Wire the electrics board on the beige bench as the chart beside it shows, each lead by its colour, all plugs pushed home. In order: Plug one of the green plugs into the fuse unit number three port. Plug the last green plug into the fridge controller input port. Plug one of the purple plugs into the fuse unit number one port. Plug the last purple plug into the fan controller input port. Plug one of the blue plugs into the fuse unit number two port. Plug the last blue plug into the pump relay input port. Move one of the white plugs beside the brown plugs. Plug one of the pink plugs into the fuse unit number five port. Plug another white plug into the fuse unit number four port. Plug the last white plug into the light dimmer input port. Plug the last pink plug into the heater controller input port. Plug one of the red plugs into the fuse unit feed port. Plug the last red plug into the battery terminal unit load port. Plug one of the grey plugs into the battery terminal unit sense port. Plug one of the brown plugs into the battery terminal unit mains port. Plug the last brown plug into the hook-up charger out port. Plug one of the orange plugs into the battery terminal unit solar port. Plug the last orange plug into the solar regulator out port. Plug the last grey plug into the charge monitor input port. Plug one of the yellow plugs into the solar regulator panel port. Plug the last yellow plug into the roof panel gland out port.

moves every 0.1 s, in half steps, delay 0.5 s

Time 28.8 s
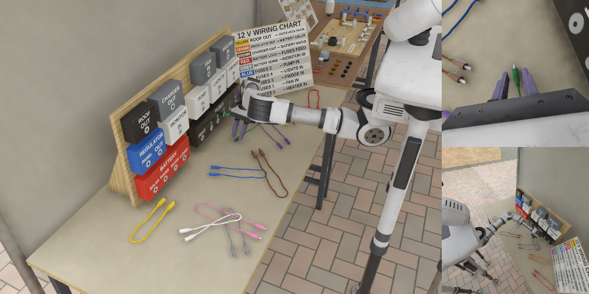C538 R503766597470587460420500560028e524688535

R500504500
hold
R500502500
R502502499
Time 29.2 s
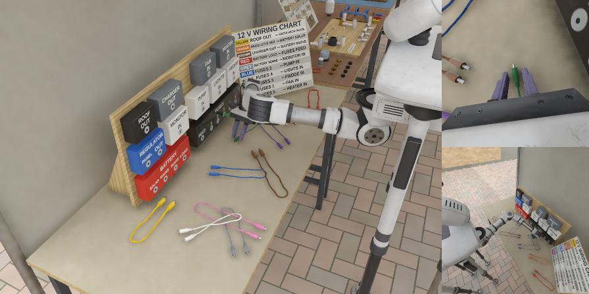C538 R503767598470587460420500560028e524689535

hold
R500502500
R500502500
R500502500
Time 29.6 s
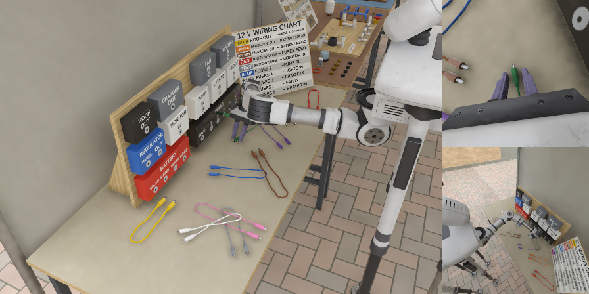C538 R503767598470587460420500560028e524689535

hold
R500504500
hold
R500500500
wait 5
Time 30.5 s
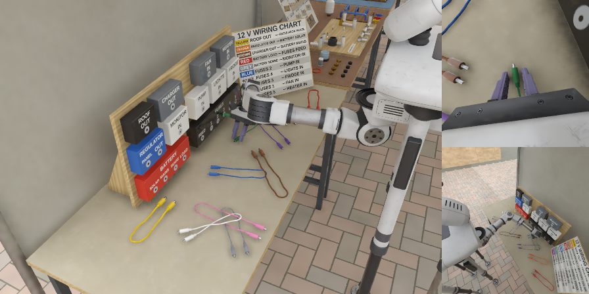C538 R503768597470586460420500560028e524689535

R500500500500500500472
hold
hold
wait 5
R501488502500502500500
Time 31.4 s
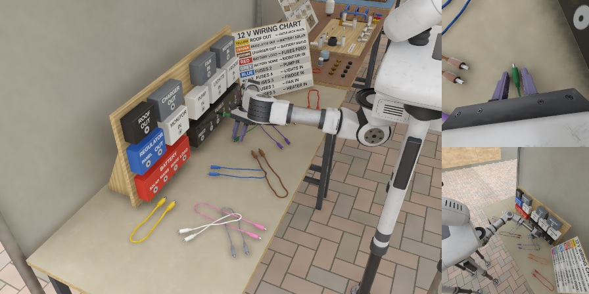C538 R503768597470587460420500560019e524689535

R504472505500506500500
R508452507500510500500
R509440508500512500500
R511436512500514500500
R512442516500518500500
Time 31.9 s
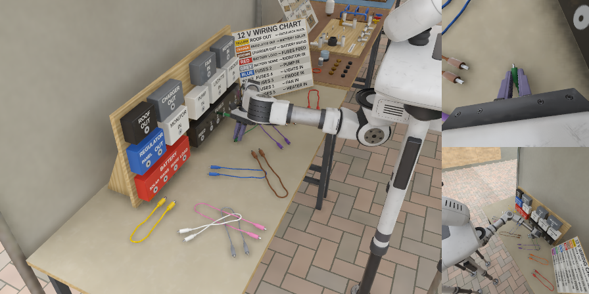C538 R503767597470587460420500560012e524689535

R515454524499524498500
R520466530499528498500
R522470533500530500500
R521472534500530500500
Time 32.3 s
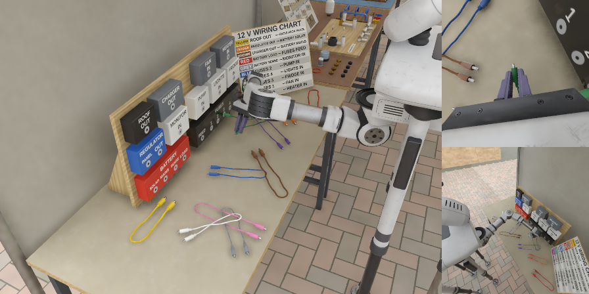C538 R505757599467587463425500566012e525683534

R521474534500530500500
R521476534500530500500
R520474533500530500500
R518472531500530500500
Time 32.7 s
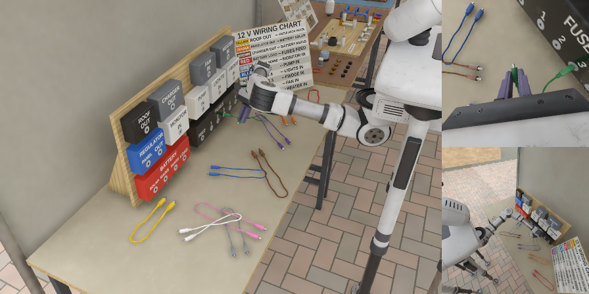C538 R509746605460587470441500581012e527676535

R520472533500530500500
R520472533500530500500
R520472533500530500500
R520472533500530500500
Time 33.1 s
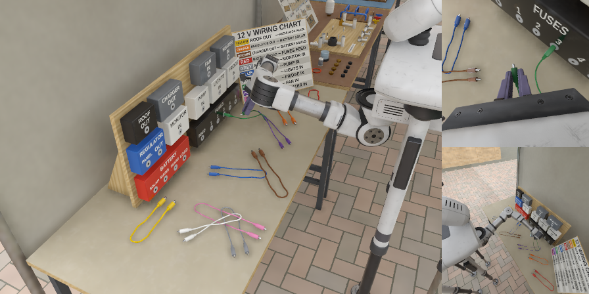C538 R513742612455587479458501591012e528673536

R520474533500530500500
R516474535502530499500
R509474538502530499500
R501478542500530500500
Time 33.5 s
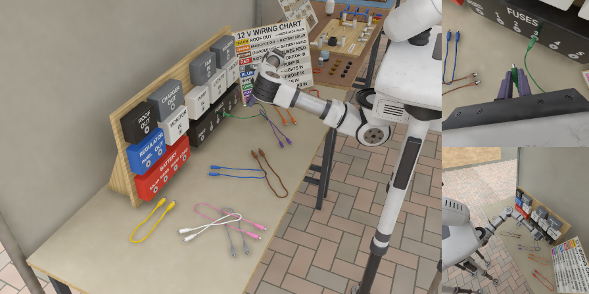C538 R518735620451587491482501598012e529669538

R497480542501530502500
R495482544501532502500
R495482544500532500500
R495484544500530500500
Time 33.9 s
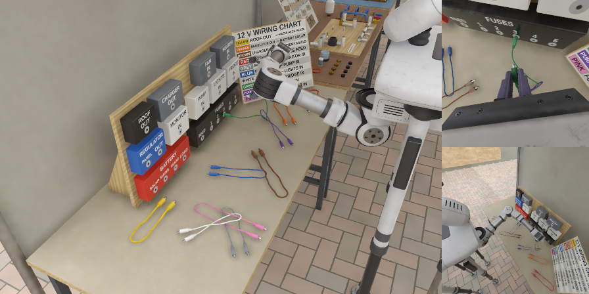C538 R521730626450587501502500600012e530667538

R489484546502528499500
R481486544502526499500
R464492539500518500500
R452498533
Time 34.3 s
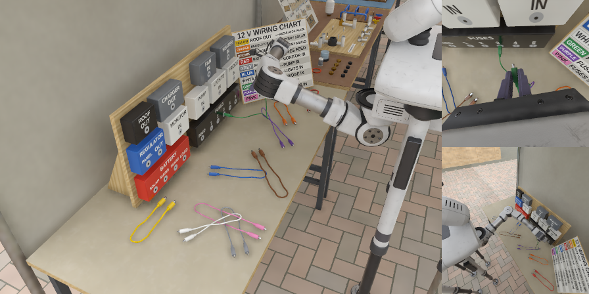C538 R521725635451586512525500597012e531666540

R454502525
R465500516
R483498508
hold
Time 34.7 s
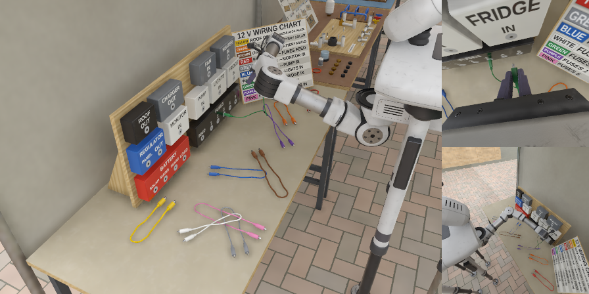C538 R517722645455587522544500590012e531668542

R499500498
hold
hold
hold
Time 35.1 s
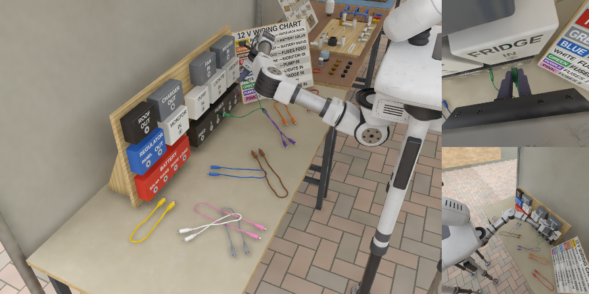C538 R509722650456587522545500589012e532670546

hold
R498498501
R497498502
R497500502
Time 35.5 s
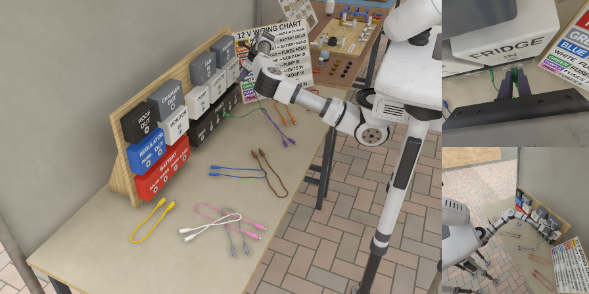C538 R509722650455587523545500589012e532670546

R497500502
R498500504
R498500504
hold
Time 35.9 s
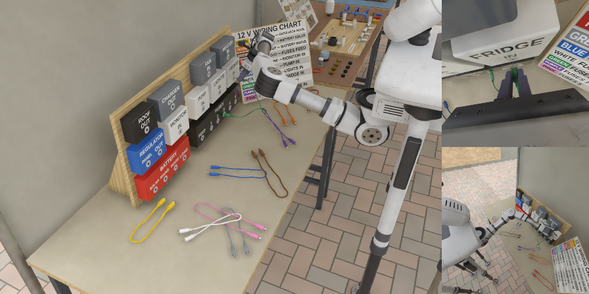C538 R508722650455587523545500589012e532670546

hold
R498500501
hold
R498500501
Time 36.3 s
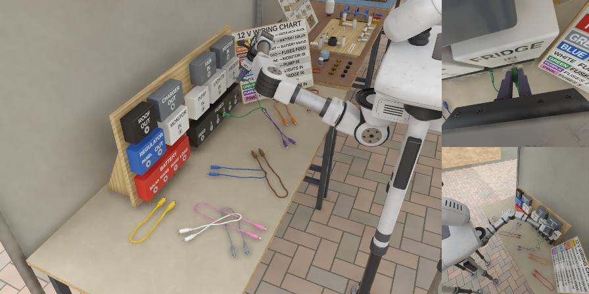C538 R508722651455587522545500589012e532671547

R498498501
R497498502
hold
R498500501
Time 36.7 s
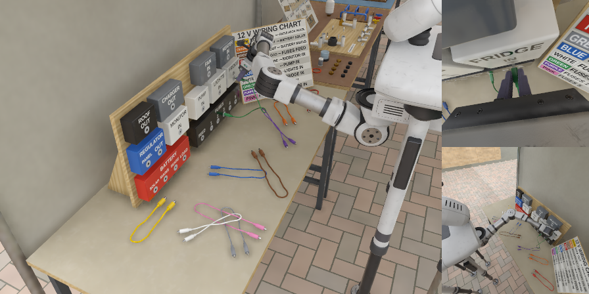C538 R507722651455587523545500589012e532671547

hold
R500500500
hold
hold
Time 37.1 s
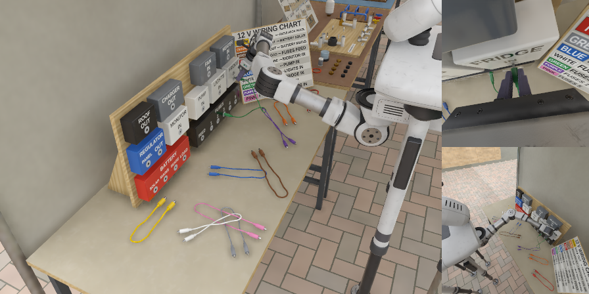C538 R507722651455587523545500589012e532671548

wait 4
R497498502
R494498505
R489500506
R488500507
R489500506
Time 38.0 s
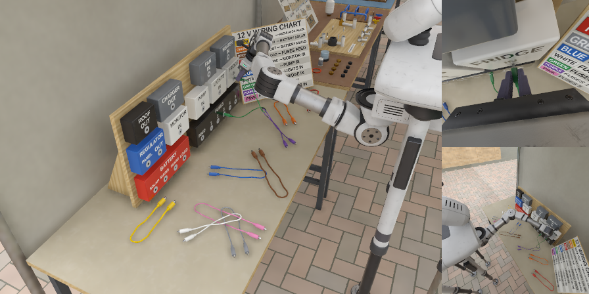C538 R507722651455587522545500589012e532671548

R489500506
hold
R489500506
R489500506
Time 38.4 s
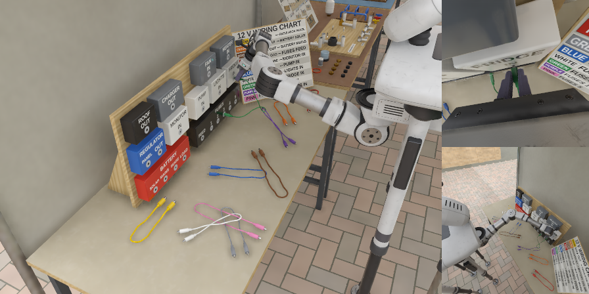C538 R506722652456587522545500589012e532671549

R489500506
R489500506
R489500506
R488500507
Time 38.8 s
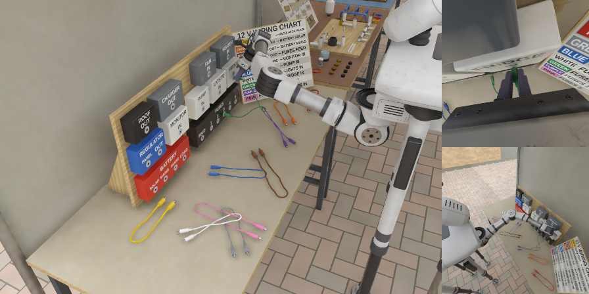C538 R505722652456587522545501589012e532671549

hold
hold
R486500508
hold
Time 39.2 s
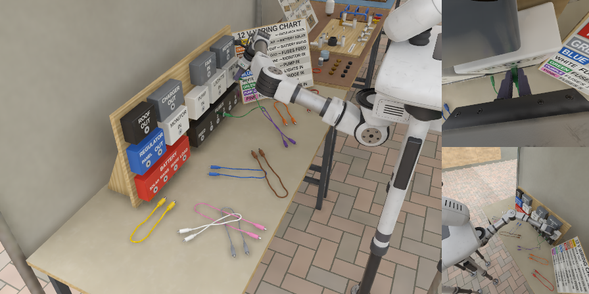C538 R505722652456587522545501589012e532672549

hold
hold
hold
hold
R488500507
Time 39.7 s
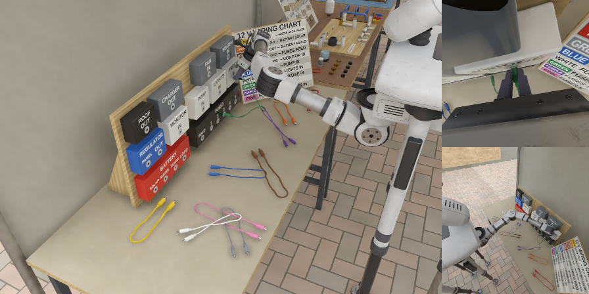C538 R505722652457588521545501589012e532672550

R492500506
R497500502
R503500500
R508500497
R509500496
hold
R506498498
hold
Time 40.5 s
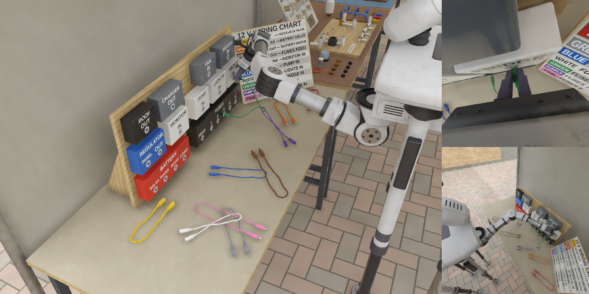C538 R505722652456587522545501589012e532672549

R504498499
hold
hold
R503498500
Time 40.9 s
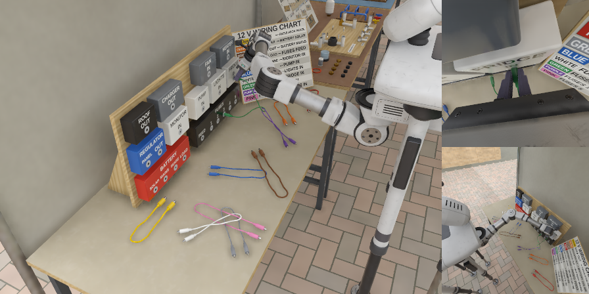C538 R505722652455586523545500589012e532671548

hold
hold
hold
R504500499500500500516
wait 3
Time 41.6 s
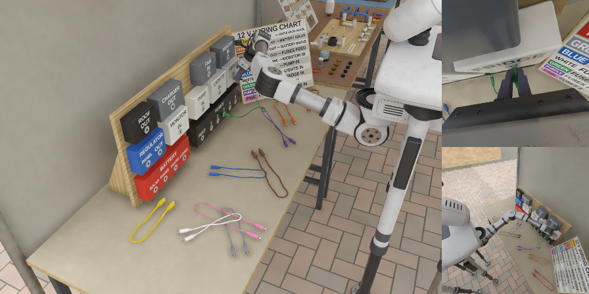C538 R505722652455586522545500589012e532671549

hold
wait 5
R502496499
R511484494
R525472486
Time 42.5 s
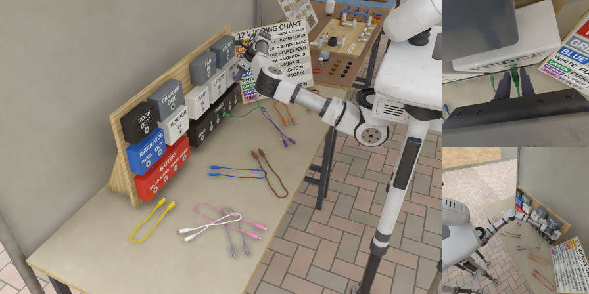C538 R506722652455586523545500589027e532671549

R544468475499498498500
R558470467498494497500e497488480
R566484461497486492500e492506483
R566502455497480490500
R561514454496474491500
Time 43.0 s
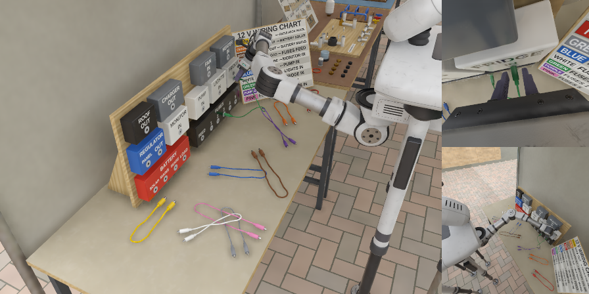C538 R506721652455587522545500589028e532670548

R555518454496472491500
R554520455497470490500
R548518457497470490500
R539514466497476492500
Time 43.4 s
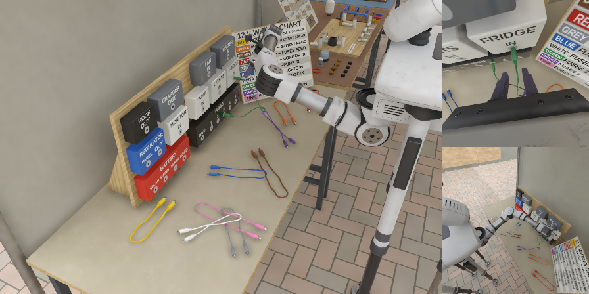C538 R518715645456588519541500591028e532668544

R528510477498484494500
R514506489
hold
hold
